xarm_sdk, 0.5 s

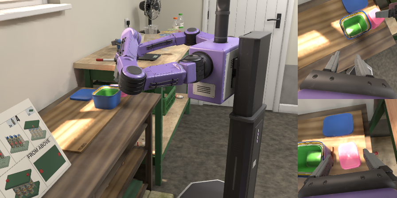R 681 -6 861, 50 29 -82, 44 -89 -4, 94. L 456 241 976, 40 -11 -91, -28 -96 -1, 48. Base. Camera -513 1414 1411, 53 -77 -35, -83 -56 -1
right.set_servo_cartesian([680.7, -6.2, 861.4, -177.3, -35.2, 24.9])
right.set_gripper_position(850)
left.set_servo_cartesian([455.5, 240.6, 976.0, -179.5, -24.6, -16.4])
left.set_gripper_position(433)
base.move(0.0, 0.0, 0.0)

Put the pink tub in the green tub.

right.set_servo_cartesian([687.3, -0.2, 820.9, -180.0, -36.3, 29.9])
left.set_servo_cartesian([437.4, 248.5, 985.2, -180.2, -25.0, -12.2])
base.move(0.1, 0.0, 0.0)
